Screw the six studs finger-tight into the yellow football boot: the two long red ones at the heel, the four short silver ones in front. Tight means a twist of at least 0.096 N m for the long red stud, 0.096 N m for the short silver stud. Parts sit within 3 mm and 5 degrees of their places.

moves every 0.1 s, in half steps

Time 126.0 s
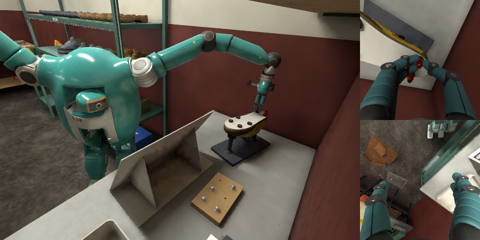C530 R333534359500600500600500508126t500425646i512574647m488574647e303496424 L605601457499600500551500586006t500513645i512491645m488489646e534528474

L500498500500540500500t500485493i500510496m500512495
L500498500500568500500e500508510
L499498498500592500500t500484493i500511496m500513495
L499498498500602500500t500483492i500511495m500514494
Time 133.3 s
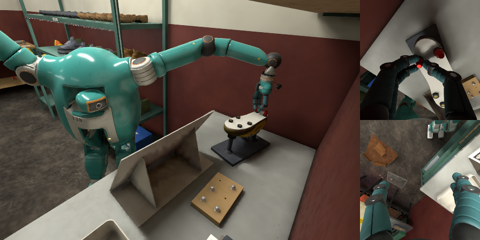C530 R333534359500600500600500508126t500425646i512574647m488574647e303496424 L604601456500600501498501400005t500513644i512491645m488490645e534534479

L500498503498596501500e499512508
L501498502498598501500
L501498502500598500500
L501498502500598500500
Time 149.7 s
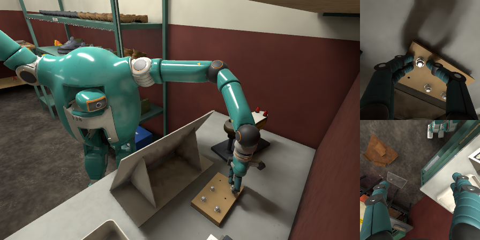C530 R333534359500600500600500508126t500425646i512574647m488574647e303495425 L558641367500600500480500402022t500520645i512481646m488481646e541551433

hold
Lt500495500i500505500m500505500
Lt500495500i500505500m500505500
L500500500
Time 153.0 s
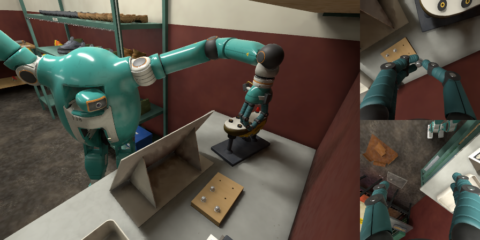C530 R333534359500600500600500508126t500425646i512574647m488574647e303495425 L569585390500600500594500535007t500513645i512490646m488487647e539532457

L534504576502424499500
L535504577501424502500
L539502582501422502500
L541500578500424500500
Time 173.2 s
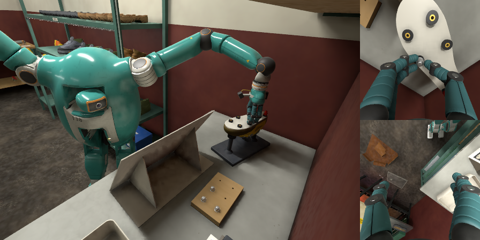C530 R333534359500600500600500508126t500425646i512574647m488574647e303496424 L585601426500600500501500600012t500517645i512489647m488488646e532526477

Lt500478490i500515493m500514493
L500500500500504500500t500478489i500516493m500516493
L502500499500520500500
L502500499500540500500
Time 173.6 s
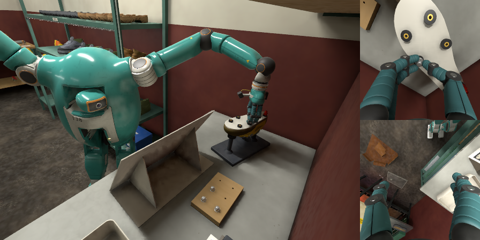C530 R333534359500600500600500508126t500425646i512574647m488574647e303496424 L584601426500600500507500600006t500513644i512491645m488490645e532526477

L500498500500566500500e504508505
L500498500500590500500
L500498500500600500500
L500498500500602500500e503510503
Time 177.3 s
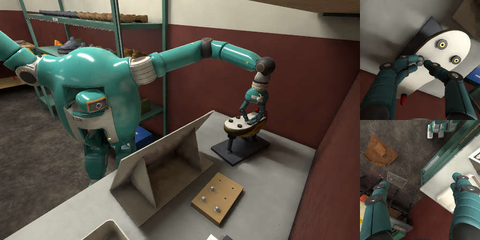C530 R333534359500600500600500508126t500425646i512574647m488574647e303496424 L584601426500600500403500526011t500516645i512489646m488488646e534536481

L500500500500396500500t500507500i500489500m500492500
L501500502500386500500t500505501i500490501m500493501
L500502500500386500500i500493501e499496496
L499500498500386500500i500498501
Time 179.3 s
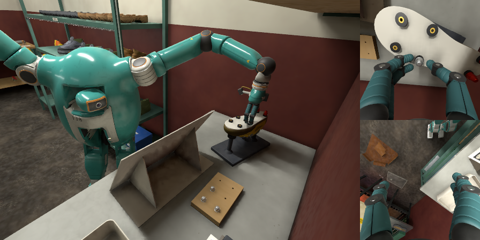C530 R333534359500600500600500508126t500425646i512574647m488574647e303495425 L585601426500600500551500586026t500522646i512479647m488479646e533528478

L499502498500392500500e499494496
L499500498500418500500
L498500501500450500500
L498500501500478500500
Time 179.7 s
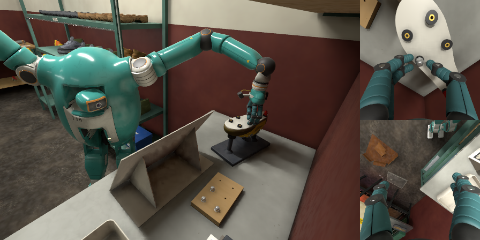C530 R333534359500600500600500508126t500425646i512574647m488574647e303495425 L584601426500600500500500600026t500522646i512479647m488479646e532527477

L500500500500494500500
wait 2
Lt500496500i500505500m500504500
Lt500492500i500508500m500508500
Lt500494498i500505498m500505499
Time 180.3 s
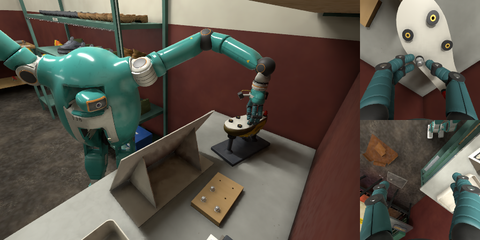C530 R333534359500600500600500508126t500425646i512574647m488574647e303495425 L584601426500600500499500600022t500520646i512481647m488480647e532527477

Lt500497500i500503500m500502500
Lt500496500i500505500m500505500
Lt500502501i500503501m500504501
Lt500502500i500504500
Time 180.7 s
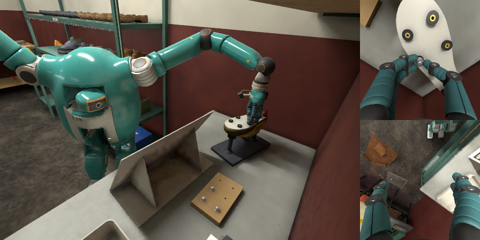C530 R333534359500600500600500508126t500425646i512574647m488574647e303495425 L584601426500600500499500600012t500516646i512488647m488487647e532527477

Lt500493497i500504498m500504498
Lt500485494i500509496m500508496
Lt500485494i500509496m500509495
L500498500500502500500t500490496i500506497m500506497
L499498498500518500500t500488495i500508497m500508497
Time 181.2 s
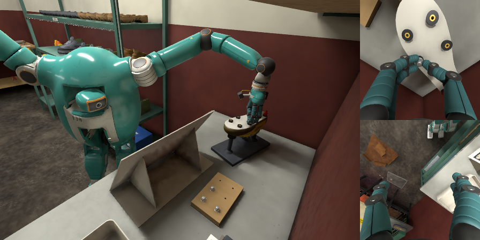C530 R333534359500600500600500508126t500425646i512574647m488574647e303495425 L584601426500600500499500600006t500513645i512490646m488489646e532527477

L500498497500540500500t500486494i500510496m500509496
L499498498500568500500
L499498498500592500500t500484492i500511495m500511495e502512506
L499498498500600500500t500482491i500513494m500513494
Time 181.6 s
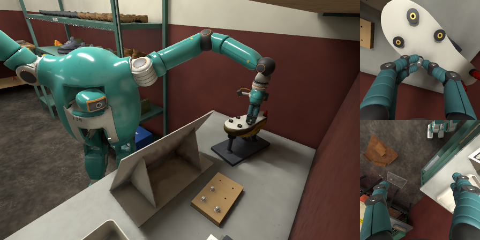C530 R333534359500600500600500508126t500425646i512574647m488574647e303495425 L585601426500600500546500589006t500513645i512490646m488489645e533528478

L499498498500602500500t500480490i500514493m500514494
L499498498500602500500
L499498498500602500500t500479490i500516493m500515494e504512505
L499498498500604500500
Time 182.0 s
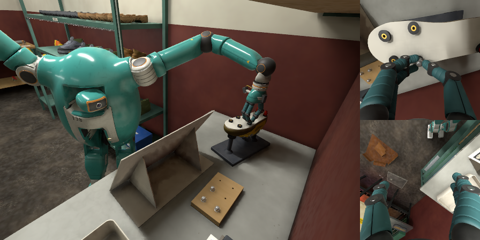C530 R333534359500600500600500508126t500425646i512574647m488574647e303496424 L585601426500600500595500530005t500512644i512490646m488490645e533530479

L497498500500602500500
L497500500500602500500
L497500503500602500500t500482490i500514493m500512494e502510506
L497498503500602500500t500483492i500512494m500511495
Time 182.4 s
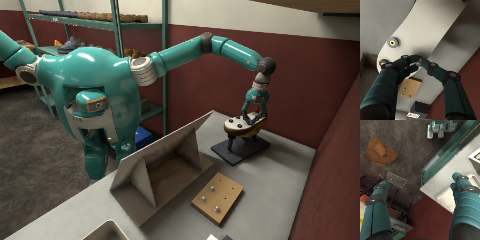C530 R333534359500600500600500508126t500425646i512574647m488574647e303496424 L585601426500600500589500455005t500512645i512491646m488490646e534531479

L497498503500602500500t500484492m500510495
L497498503500602500500i500511495m500510496e501510507
L497498503500602500500t500484493
L498498504501604502500m500509496
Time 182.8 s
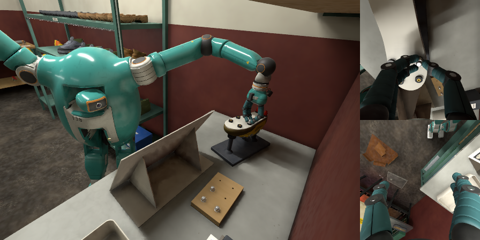C530 R333534359500600500600500508126t500425646i512574647m488574647e303495425 L585601426500600500532500405005t500512645i512490646m488490646e534533480

L498498504501602502500t500485493
L498498504500602500500e501510507
L499498506500602500500
L501498504500602500500i500510495
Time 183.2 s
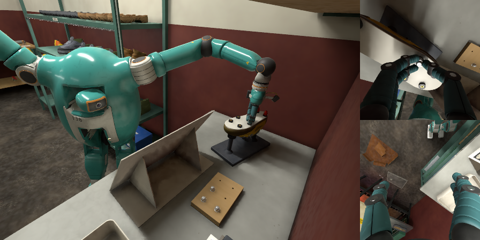C530 R333534359500600500600500508126t500425646i512574647m488574647e303495425 L584601426500600500456500410005t500513645i512491646m488490646e534534480

L501498504500602500500m500508496e501508502
L501498504500602500500t500486493
L503498503500602500500
L503498503500602500500e503508503
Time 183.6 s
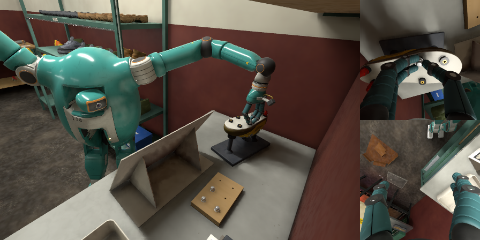C530 R333534359500600500600500508126t500425646i512574647m488574647e303496424 L584601426500600500405500468006t500513645i512491646m488489646e534535481

L503498503500600500500t500484492i500511494m500509496
L504498502500602500500t500483492i500512494m500510496
L504498502502594499500t500482492i500513494m500511496e502508499
L504498502500560500500t500481491i500514494
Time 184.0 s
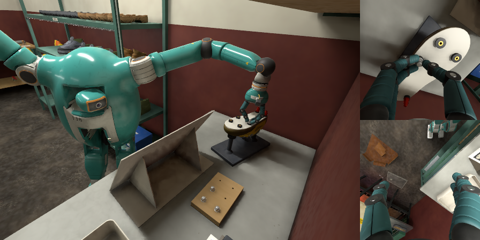C530 R333534359500600500600500508126t500425646i512574647m488574647e303495424 L584601426499600500406499534005t500512645i512490646m488490646e535537481

L503498500500520500500
hold
Lt500483492i500513494m500510496
L500500500500500500500
hold
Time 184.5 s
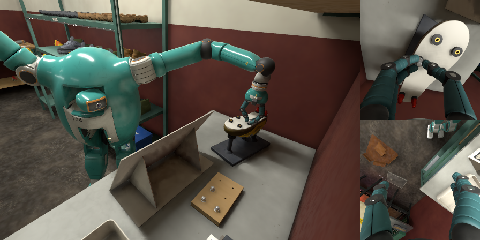C530 R333534359500600500600500508126t500425646i512574647m488574647e303496424 L584601426499600500413500550005t500512645i512490646m488489646e535537482

hold
hold
L503500500500496500500t500486494i500510495m500508497
L504498499500488500500t500494498i500504498m500503499
L504498499502466499500t500501500i500499500m500499500
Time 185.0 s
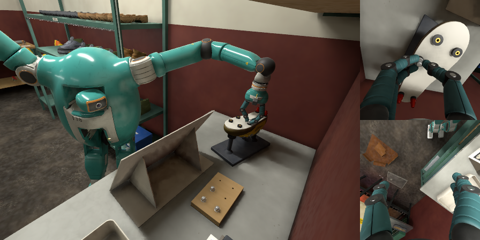C530 R333534359500600500600500508126t500425646i512574647m488574647e303496424 L584601426499600500411499546006t500513645i512491646m488489646e535537481

L504498499502442499500t500502500i500498500m500498500
L502498499500416500500t500502499i500496500m500497500
L500498500500396500500t500503499i500495500m500495500e500498500
L500500500500388500500t500507499i500489500m500492500
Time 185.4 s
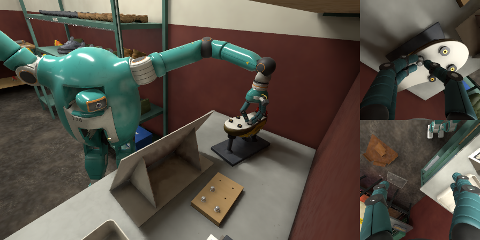C530 R333534359500600500600500508126t500425646i512574647m488574647e303496424 L584601426500600500400500498011t500516645i512488646m488487646e534536481

L500500500500386500500t500508500i500490501m500493500
L500500500502384499500t500505501i500493501e499494498
L500500500502386499500t500501501i500498501
L500502500500386500500m500498500
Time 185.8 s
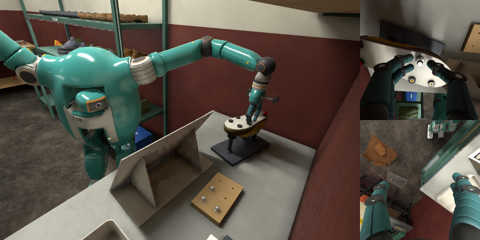C530 R333534359500600500600500508126t500425646i512574647m488574647e303495425 L584601426500600500446500416027t500523646i512479647m488480646e534534480

L500502500500386500500e497494497
L500500500500386500500
L500500500500386500500
L500498500500386500500e499494498
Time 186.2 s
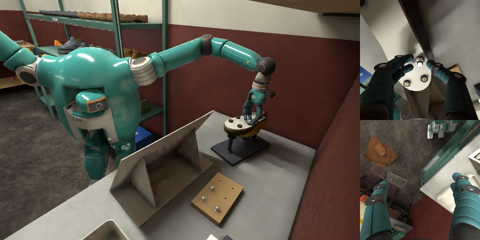C530 R333534359500600500600500508126t500425646i512574647m488574647e303496424 L584601426500600500530500405026t500522646i512479647m488479646e534532479

L500500500500386500500
L500502500502384499500
L500502500502384499500e499494498
L500500500500386500500
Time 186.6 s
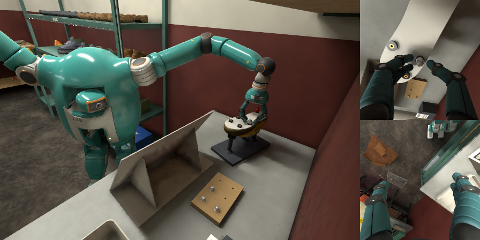C530 R333534359500600500600500508126t500425646i512574647m488574647e303496424 L584601426500600501588500453026t500522646i512479647m488479646e533531479

L498500501500386500500
L498500501500386500500e499494498
L500500500500386500500
L500500500500384500500
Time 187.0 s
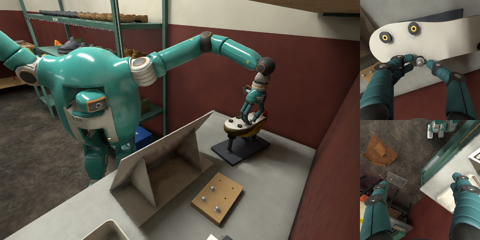C530 R333534359500600500600500508126t500425646i512574647m488574647e303496424 L584601426500600500589500547026t500522646i512479647m488479646e533529478

L500500500500384500500
L500498500500386500500e497494497
L500500500500392500500
L500502500500418500500
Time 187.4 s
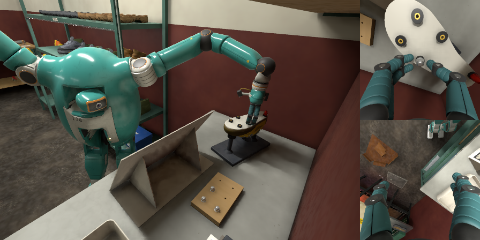C530 R333534359500600500600500508126t500425646i512574647m488574647e303496424 L584601426500600500522500598026t500522646i512479647m488479646e532527477

L500500500500450500500
L502500499500478500500
L503500500500494500500
hold
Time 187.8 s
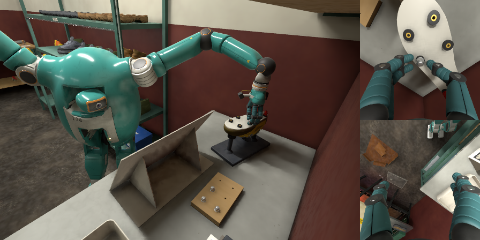C530 R333534359500600500600500508126t500425646i512574647m488574647e303496424 L585601426500600500499500600026t500522646i512479647m488479646e532526476

hold
Lt500495500i500505500m500503501
Lt500489500i500511500m500511501
Lt500494498i500505498m500504499
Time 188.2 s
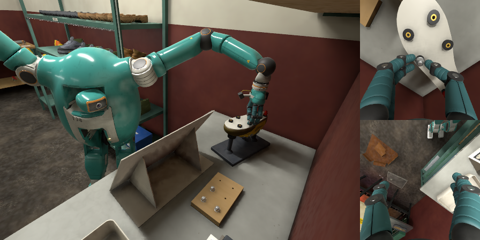C530 R333534359500600500600500508126t500425646i512574647m488574647e303496424 L585601426500600500499500600015t500516646i512485647m488483647e532526476

Lt500497500i500503500m500503500
L499500498t500497499i500502499m500503499
Lt500488496i500508498m500509497
Lt500480491i500515494m500516494
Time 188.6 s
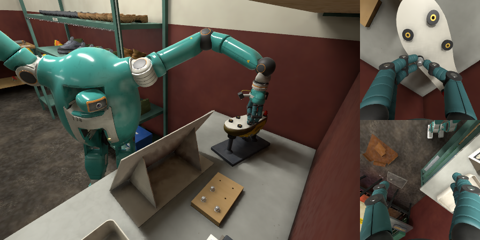C530 R333534359500600500600500508126t500425646i512574647m488574647e303496424 L585601426500600500499500600010t500515645i512488646m488487646e532526477

Lt500477488i500517493m500517493
L500500497500504500500m500514494
L500500497500520500500
L500500497500540500500t500479489e504508505
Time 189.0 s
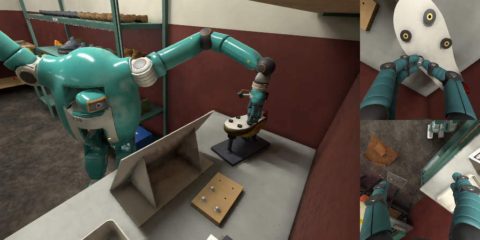C530 R333534359500600500600500508126t500425646i512574647m488574647e303496424 L585601426500600500509500600005t500513645i512490645m488490645e532526477

L499500498500566500500
L499500498500588500500i500515493
L499500498500596500500
L499500498500596500500e503512503
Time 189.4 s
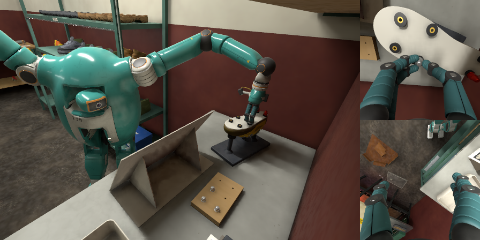C530 R333534359500600500600500508126t500425646i512574647m488574647e303495424 L585601426500600500568500573005t500512645i512490645m488490645e533527478

L499500498500596500500
L499500498500596500500
L499500498500596500500e503508503
L499500498500596500500
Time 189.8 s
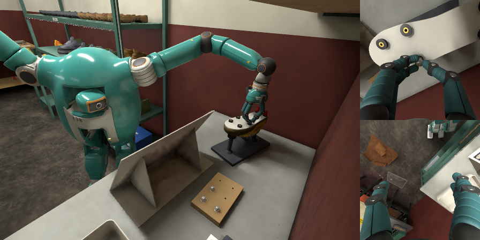C530 R333534359500600500600500508126t500425646i512574647m488574647e303496424 L585601426499600500600501509005t500512645i512490645m488490645e533530478

L497500500500596500500
L497500500502596499500e502508506
L498500501500596500500
L498500501500596500500
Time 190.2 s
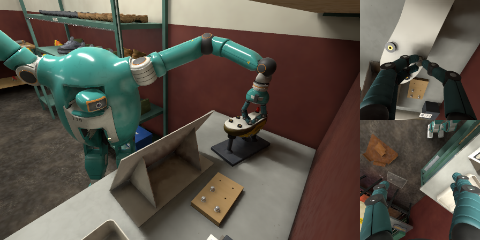C530 R333534359500600500600500508126t500425646i512574647m488574647e303495425 L585601426499600500580501440005t500512645i512490645m488490645e534531479

L498500501500596500500
L500500503500596500500e501512507
L500500503497596500500
L501500504497592500500
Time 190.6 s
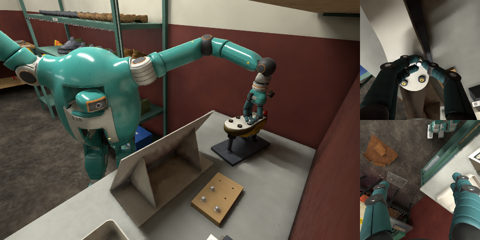C530 R333534359500600500600500508126t500425646i512574647m488574647e303496424 L584601426500600500519500402005t500512645i512490645m488490645e534533479

L501500504500578500500
L501500504500564500500
L501500504500556500500e499508506
L501500504500554500500
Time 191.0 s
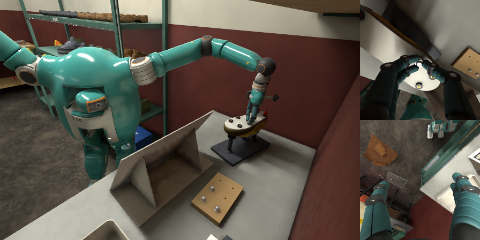C530 R333534359500600500600500508126t500425646i512574647m488574647e303496424 L584601426500600501471500404005t500512645i512490645m488490645e534534480

L501500504500554500500
L503500503500554500500
L503500503500554500500
L503500503498554501500e501508504
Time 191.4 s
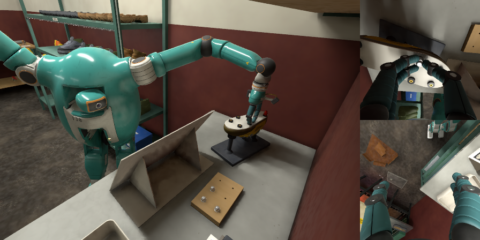C530 R333534359500600500600500508126t500425646i512574647m488574647e303496424 L584601426500600501434500425005t500512645i512490645m488490645e534534480

L503500503498554501500
L503500503500556500500
L503500503500554500500
L503500503500554500500
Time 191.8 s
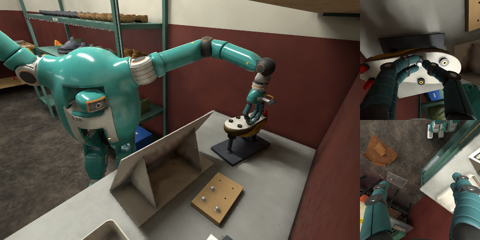C530 R333534359500600500600500508126t500425646i512574647m488574647e303496424 L584601426500600500409500459005t500513645i512490645m488490645e534535480

L503500500500556500500e501508502
L503498500500554500500
L503498500498554501500
L503498500498556501500
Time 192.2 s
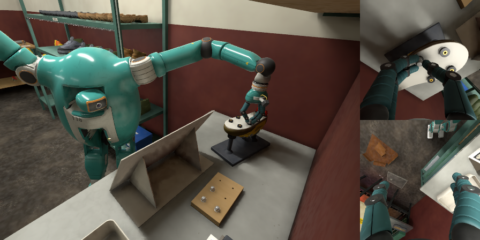C530 R333534359500600500600500508126t500425646i512574647m488574647e303496424 L584601426499600500400499500005t500512645i512490645m488490645e534536481

L503498500500554500500
L503498500500554500500i500516492m500513495e501508502
L503500500500554500500
L503500500500552500500
